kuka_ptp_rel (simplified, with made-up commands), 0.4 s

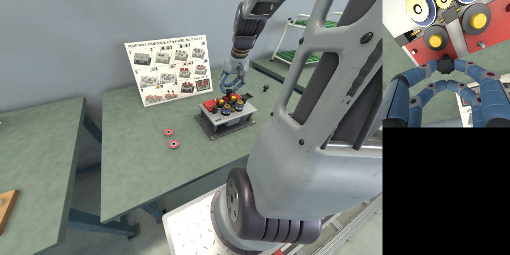R joints 28 7 119 1 44 -96, 728 -213 131, 16 -7 -99, 38 93 -1, 22, tips 19 -19 146, 18 19 146, -18 6 142, -18 -5 142. Torso joints 292. Base. Head -24 48. Camera 316 158 443, 61 -27 -74, -41 -91 0

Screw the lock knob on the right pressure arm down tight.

PTP_REL {A1 -2.13, A2 1.25, A3 -1.71, A4 -8.92, A5 4.18, A6 52.13}
GRIP(7.6)
SET_thumb({thumb_x 0.1, thumb_y -7.1, thumb_z 3.3})
SET_index({index_x 0.0, index_y 9.5, index_z 5.6})
SET_middle({middle_x 0.0, middle_y 9.4, middle_z 5.0})
SET_ring({ring_x 0.0, ring_y -8.4, ring_z 4.1})
